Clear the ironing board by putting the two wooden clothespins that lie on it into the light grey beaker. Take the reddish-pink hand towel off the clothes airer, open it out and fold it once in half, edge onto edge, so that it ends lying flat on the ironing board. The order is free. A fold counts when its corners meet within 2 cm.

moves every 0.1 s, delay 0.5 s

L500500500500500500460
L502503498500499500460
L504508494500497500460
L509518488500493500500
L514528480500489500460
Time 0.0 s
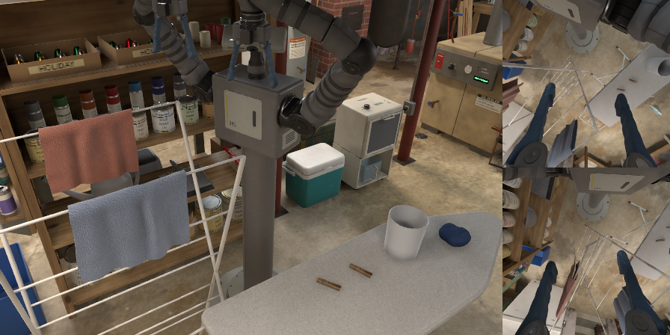C532 R437599575500600500589500455124e405578638 L498609540500600500589500455124e569585524

L520538473500484500461
L524546467500481500500
L527552463500478500500
L528554462500478500500
L529555461500477500500
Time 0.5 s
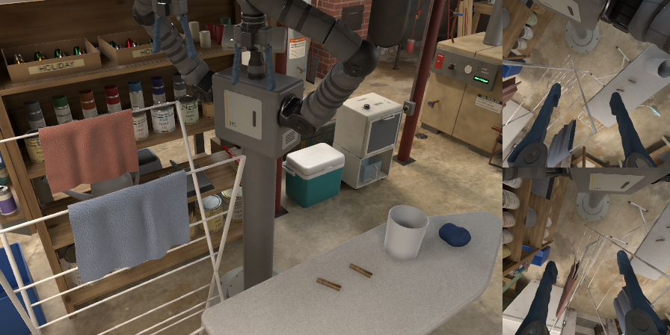C532 R437599575500600500589500455124e405578638 L500613537500600500591500459084e572588520

L528555462500478500500
L528555462500477500500
L528555462500477499500
L529554461500477499500
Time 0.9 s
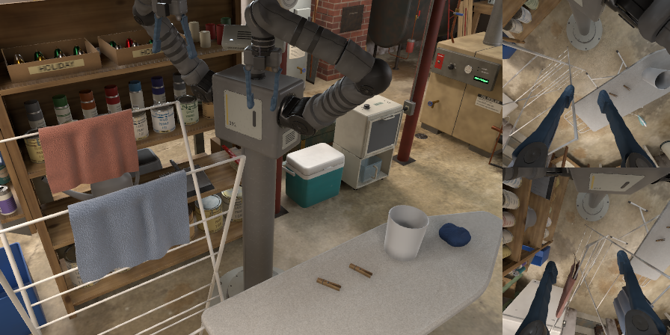C532 R437599575500600500589500455124e405578638 L509631524500600500599500484050e583602513

L529555461499478499500
L529555461499478500500
L529555462499478500500
L528554461499477500500
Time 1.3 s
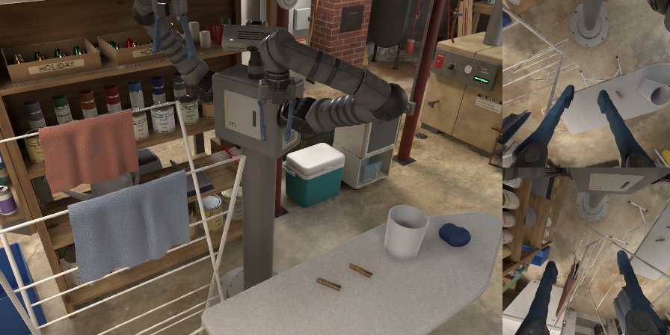C532 R437599575500600500589500455124e405578638 L517647513499600500600501507050e595618509

L528554461499477499500
L529555461499477499500
L529555461499478500500
L529555461499478500500
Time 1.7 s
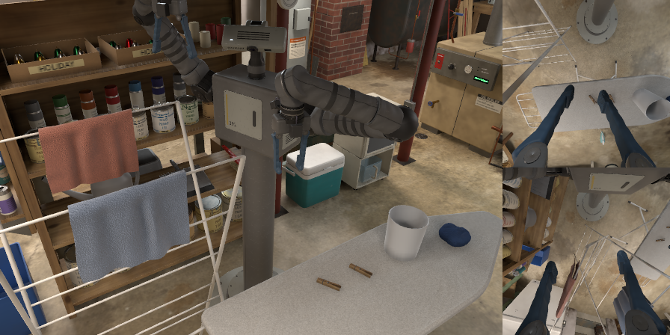C532 R437599575500600500589500455124e405578638 L526666500500600500595500533050e604634510

L529555461499478500500
L528554462499478500500
L527554463499478500500
L524554467499481500500
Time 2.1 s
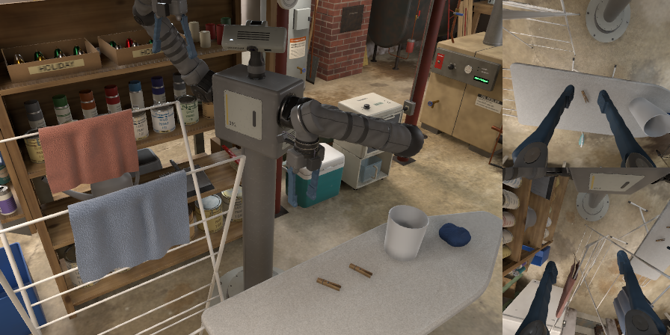C532 R437599575500600500589500455124e405578638 L536684487500600500582500557050e611647513

L519554472499484499500
L513550480499489500500
L508545488
L503535494499497500500
